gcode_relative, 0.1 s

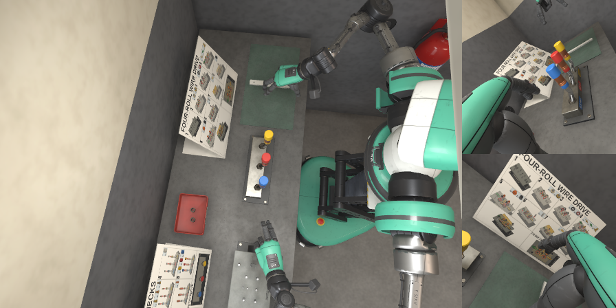R 429 -212 279, 1 0 -100, 100 0 1, 96, tips 15 -12 123, 23 104 125, 6 106 126, -10 40 66, -21 39 60. L 419 304 209, 15 -38 -91, -31 86 -41, 96, tips 15 12 123, 24 -106 124, 6 -106 126, -10 -40 66, -22 -39 60. Base. Camera 493 336 1281, 8 -28 -96, -99 -13 -5

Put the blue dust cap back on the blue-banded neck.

T1 G91 G1 X-1.0 Y-5.7 Z0.4
